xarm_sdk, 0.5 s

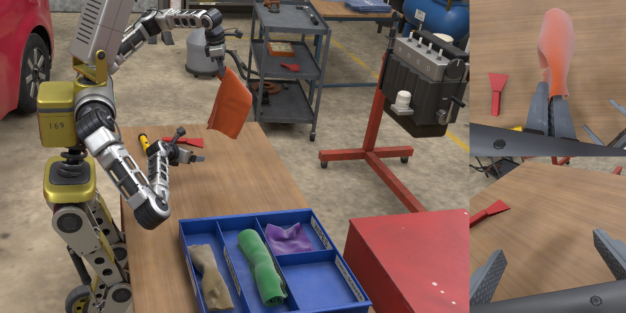R 373 5 157, 62 65 -44, 72 -69 0, 100. L 512 142 414, 27 3 -96, -27 -96 -11, 3. Base. Camera 67 -1705 1130, 24 84 -49, 97 -23 7
right.set_servo_cartesian([372.6, 5.2, 156.7, -179.6, -63.9, 45.9])
right.set_gripper_position(775)
left.set_servo_cartesian([511.6, 141.9, 414.1, -173.7, -14.5, -17.1])
left.set_gripper_position(21)
base.move(0.0, 0.0, 0.0)

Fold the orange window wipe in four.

right.set_servo_cartesian([372.5, 5.2, 156.7, -179.3, -63.8, 45.6])
left.set_servo_cartesian([511.2, 139.3, 415.0, -177.8, -16.5, 3.4])
left.set_gripper_position(0)
base.move(-0.1, 0.0, 0.0)
